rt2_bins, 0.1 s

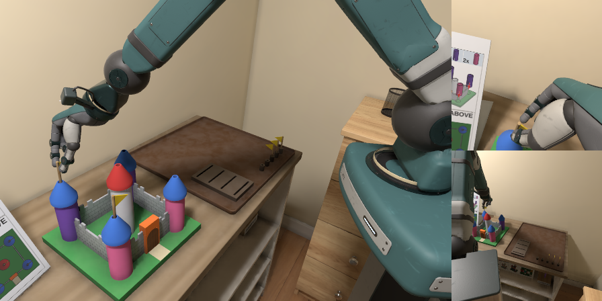R 702 -50 200, 22 37 -90, 77 -63 -8, 6, tips 15 32 125, 16 61 126, 7 43 74. Base. Camera 402 454 557, -4 -86 -51, -100 -1 9

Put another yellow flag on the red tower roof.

0 127 127 136 127 129 129 237 128 126 128 128 130 128 128 128 128 128 128 128
